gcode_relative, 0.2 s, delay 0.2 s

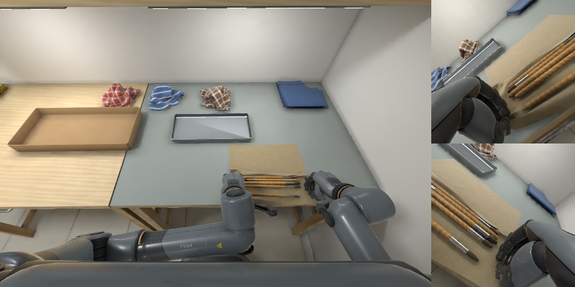R 355 -330 16, 0 0 -100, 100 0 0, 2, tips 18 42 119, 25 60 123, 6 61 122, -13 40 63. L 350 -67 15, 0 0 -100, -100 0 0, 2, tips 18 -43 118, 25 -62 123, 6 -62 121, -13 -40 63. Base. Head 0 54. Camera 123 0 629, 58 0 -81, 0 -100 0

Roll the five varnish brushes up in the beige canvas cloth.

T1 G91 G1 X1.5 Y0.0 Z0.2 A0.0 B0.0 C0.0 S6.3
T1 M100 (thumb) 0.3 5.2 -1.1
T1 M100 (index) 0.1 -3.9 -0.1
T1 M100 (middle) 0.0 -4.3 -0.3
T1 M100 (ring) 0.0 -0.1 -1.3
T2 G91 G1 X1.5 Y0.0 Z0.0 A0.0 B0.0 C0.0 S0.1
T2 M100 (thumb) 0.1 -1.5 0.3
T2 M100 (index) -0.2 1.5 0.5
T2 M100 (middle) 0.0 1.0 -0.1
T2 M100 (ring) 0.0 0.0 -1.9
